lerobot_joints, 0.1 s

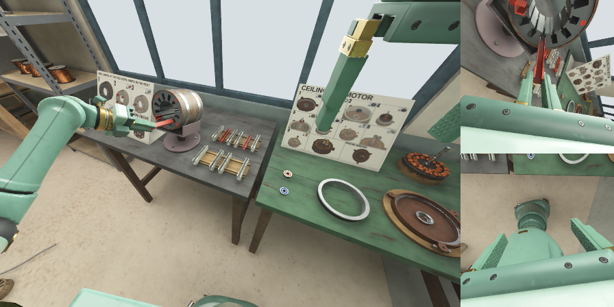R joints 137 35 -80 111 -97 135 -145, 324 -128 437, 0 0 -100, 0 -100 0, 110. L joints 31 55 -1 100 105 -81 54, 566 374 209, 64 -48 -60, 7 -74 67, 15. Torso joints 311. Base. Camera 157 13 530, 70 12 -70, 16 -99 0
{"right_j1.pos": 137.0, "right_j2.pos": 34.8, "right_j3.pos": -79.6, "right_j4.pos": 110.6, "right_j5.pos": -97.3, "right_j6.pos": 135.1, "right_j7.pos": -145.2, "right_grip.pos": 100, "left_j1.pos": 31.0, "left_j2.pos": 54.7, "left_j3.pos": -1.5, "left_j4.pos": 100.2, "left_j5.pos": 104.5, "left_j6.pos": -80.9, "left_j7.pos": 54.2, "left_grip.pos": 14, "t1.pos": 311.4, "forward.pos": 0.0, "left.pos": 0.0, "turn_left.pos": 0.0}

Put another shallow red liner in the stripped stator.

{"right_j1.pos": 137.0, "right_j2.pos": 34.8, "right_j3.pos": -79.6, "right_j4.pos": 110.5, "right_j5.pos": -97.3, "right_j6.pos": 135.1, "right_j7.pos": -145.2, "right_grip.pos": 100, "left_j1.pos": 31.7, "left_j2.pos": 54.4, "left_j3.pos": -2.1, "left_j4.pos": 99.6, "left_j5.pos": 104.3, "left_j6.pos": -81.0, "left_j7.pos": 54.1, "left_grip.pos": 0, "t1.pos": 311.4, "forward.pos": -0.1, "left.pos": 0.0, "turn_left.pos": 0.0}
